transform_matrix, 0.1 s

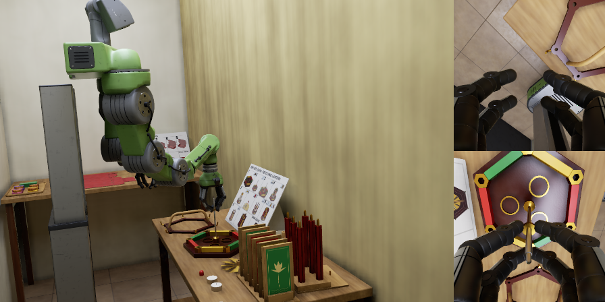R 419 188 162, 0 -1 -100, -100 -7 0, 10, tips 19 -13 146, 18 13 146, -18 6 145, -18 -6 145. L 223 592 201, -1 0 -100, 71 -71 0, 30, tips 18 23 147, 18 -23 147, -18 -23 147, -18 23 147. Base. Camera -52 -1528 642, 30 94 -14, 95 -31 -6
right matrix: 0.071 -0.997 0.002 0.419 -0.997 -0.071 -0.006 0.188 0.006 -0.002 -1.000 0.162; gripper: 0.010; thumb: 0.019 -0.013 0.146; index: 0.018 0.013 0.146; middle: -0.018 0.006 0.145; ring: -0.018 -0.006 0.145
left matrix: 0.708 0.706 -0.006 0.223 0.706 -0.708 -0.003 0.592 -0.006 -0.002 -1.000 0.201; gripper: 0.030; thumb: 0.018 0.023 0.147; index: 0.018 -0.023 0.147; middle: -0.018 -0.023 0.147; ring: -0.018 0.023 0.147
base: 0.000 0.000 0.000

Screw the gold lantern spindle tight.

right matrix: -0.405 -0.914 -0.002 0.426 -0.914 0.405 0.001 0.188 0.000 0.003 -1.000 0.162; gripper: 0.000; thumb: 0.019 -0.003 0.142; index: 0.018 -0.001 0.139; middle: -0.018 -0.007 0.140; ring: -0.018 0.007 0.140
left matrix: 0.708 0.706 -0.006 0.222 0.706 -0.708 -0.003 0.593 -0.006 -0.002 -1.000 0.200; index: 0.018 -0.023 0.146; middle: -0.018 -0.023 0.146; ring: -0.018 0.023 0.146
